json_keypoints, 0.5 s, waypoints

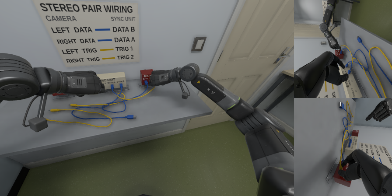R 627 -194 57, 80 5 -60, -6 100 0, 1, tips 15 36 125, 16 59 126, 7 45 62, -10 43 55, -22 42 50. L 502 88 132, 71 0 -71, 0 100 1, 10, tips 15 -29 125, 15 -64 125, 6 -44 74, -10 -40 66, -21 -40 60. Base. Camera 129 -22 396, 73 -20 -65, -24 -97 2
{"right": {"points": [531.0, -199.2, 129.2, 627.3, -204.1, 57.1, 626.2, -183.4, 57.2], "thumb": [15.2, 36.2, 124.6], "index": [15.8, 58.7, 125.8], "middle": [6.7, 45.1, 62.2], "ring": [-9.9, 42.8, 55.4], "little": [-22.1, 41.9, 50.4]}, "left": {"points": [417.6, 87.4, 216.6, 502.4, 102.7, 131.9, 502.4, 72.9, 131.7], "thumb": [14.8, -28.9, 124.6], "index": [15.3, -64.0, 125.3], "middle": [6.5, -43.6, 74.3], "ring": [-9.8, -40.0, 66.2], "little": [-21.3, -39.5, 59.6]}, "base": [0.0, 0.0, 0.000]}

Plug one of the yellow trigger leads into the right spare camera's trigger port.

{"right": {"points": [536.4, -199.6, 129.0, 632.9, -204.3, 57.1, 631.8, -184.1, 57.1], "thumb": [15.8, 54.6, 117.5], "index": [18.8, 40.7, 118.8], "middle": [6.7, 45.1, 62.1], "ring": [-10.0, 43.0, 55.1], "little": [-21.5, 42.0, 51.2]}, "left": {"points": [417.2, 87.2, 216.7, 502.1, 102.6, 132.0, 502.1, 72.8, 131.8], "thumb": [14.7, -29.5, 124.2], "index": [14.6, -65.0, 125.5], "middle": [6.5, -43.5, 73.8], "ring": [-9.9, -40.1, 66.3], "little": [-21.1, -39.4, 59.1]}}
